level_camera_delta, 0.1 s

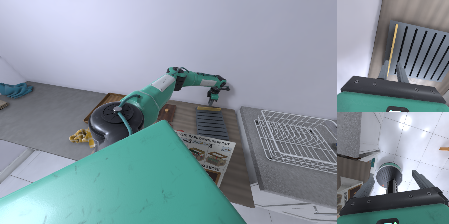R 492 457 -162, 0 100 0, 21 0 -98, 110. L 341 645 665, -1 100 0, -11 0 -99, 24. Base. Head 58 48. Camera 750, 0 75 67, 100 0 0

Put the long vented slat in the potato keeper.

R500500500 L510524502501500500500 B500500500 E499500
